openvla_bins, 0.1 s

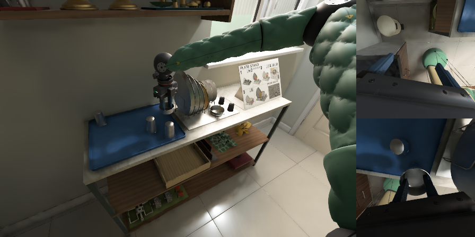R -57 -56 704, -1 79 62, 64 -47 61, 39. L -594 94 301, 0 79 62, 98 -13 17, 110. Base. Camera 571, 0 -79 -62

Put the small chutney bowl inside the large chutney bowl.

145 131 122 127 135 133 96 128 128 128 128 128 128 255 128 128 128
